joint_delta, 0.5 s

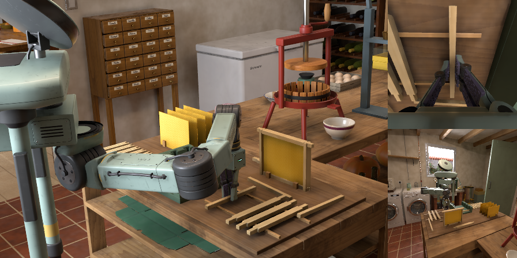R joints 47 96 -82 117 -82 94 -139, 649 88 859, 0 0 -100, -49 87 0, 12. Torso joints 614. Base. Camera 314 -1436 1583, 14 94 -31, 98 -17 -5

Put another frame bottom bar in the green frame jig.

R498507511496511507503489 B500500500
